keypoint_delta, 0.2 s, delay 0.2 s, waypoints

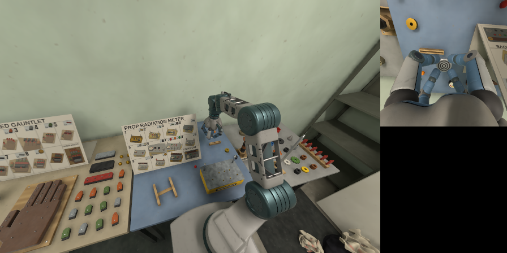R 139 615 585, 0 100 1, -90 0 44, 32, tips 0 -25 157, 26 0 157, 0 26 157, -25 0 157. Base. Camera 724, 0 68 74, 100 0 0

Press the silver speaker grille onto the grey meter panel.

R512484400488500515509501482t500507497i490500496m500489496r510500496 B500500500
